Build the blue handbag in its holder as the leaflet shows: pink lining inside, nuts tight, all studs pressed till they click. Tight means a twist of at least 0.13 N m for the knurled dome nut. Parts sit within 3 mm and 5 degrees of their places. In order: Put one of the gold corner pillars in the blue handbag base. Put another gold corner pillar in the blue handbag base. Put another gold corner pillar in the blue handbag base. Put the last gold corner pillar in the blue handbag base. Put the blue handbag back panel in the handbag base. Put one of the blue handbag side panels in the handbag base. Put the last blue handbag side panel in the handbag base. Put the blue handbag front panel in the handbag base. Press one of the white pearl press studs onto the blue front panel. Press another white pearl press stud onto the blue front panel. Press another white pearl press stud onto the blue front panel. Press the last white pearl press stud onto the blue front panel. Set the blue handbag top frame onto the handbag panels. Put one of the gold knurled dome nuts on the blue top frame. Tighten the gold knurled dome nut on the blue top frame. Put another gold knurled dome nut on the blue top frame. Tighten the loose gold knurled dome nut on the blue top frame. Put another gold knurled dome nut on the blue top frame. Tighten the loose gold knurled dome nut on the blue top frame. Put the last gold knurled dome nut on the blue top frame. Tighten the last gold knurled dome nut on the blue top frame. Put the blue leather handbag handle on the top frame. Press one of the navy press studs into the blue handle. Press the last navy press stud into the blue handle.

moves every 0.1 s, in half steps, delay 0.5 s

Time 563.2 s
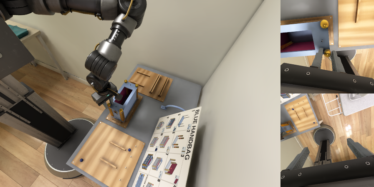C555 R399563248500600500446500416110e361481198 L462655332500600500430500428025e493558376

L500500500500624500500
L500500500500628500500e500494496
L500500500498628499496
L500500500499628497500
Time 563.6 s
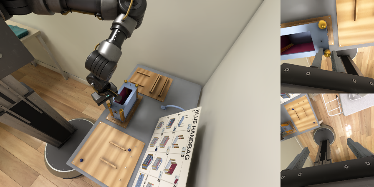C555 R399563248500600500446500416110e361481198 L462654332500600500422500437021e493558376

L502500501499628497500e500494493
L502500501501628498500
L502500501500628500500
L502500501500628500500e499494494
